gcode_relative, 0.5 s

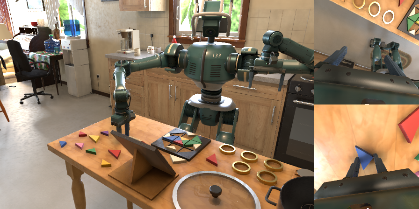R 533 -266 27, 0 0 -100, 99 -14 0, 41. L 255 318 282, 0 0 -100, 0 -100 0, 110. Base. Camera 1368 364 590, -82 -44 -36, -46 89 -1

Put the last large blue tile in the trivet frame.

T1 G91 G1 X-3.5 Y13.3 Z28.5 A0.0 B-0.1 C8.5 S39.0
